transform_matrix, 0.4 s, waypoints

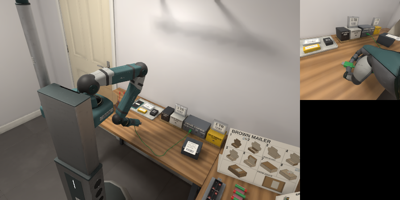R 384 -92 65, 50 29 -82, 51 -86 0, 5, tips 18 33 106, 18 60 108, 7 45 63. Base. Camera -563 -652 1005, 76 36 -54, 46 -89 6
matrix: 0.703 0.509 0.496 0.384 0.415 -0.861 0.295 -0.092 0.577 -0.001 -0.816 0.065; gripper: 0.005; thumb: 0.018 0.033 0.106; index: 0.018 0.060 0.108; middle: 0.007 0.045 0.063
base: 0.000 0.000 0.000

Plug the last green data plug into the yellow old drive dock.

matrix: 0.814 0.201 0.546 0.387 0.167 -0.980 0.111 -0.250 0.557 0.001 -0.831 0.084; gripper: 0.000; thumb: 0.018 0.040 0.102; index: 0.020 0.052 0.104; middle: 0.007 0.045 0.064
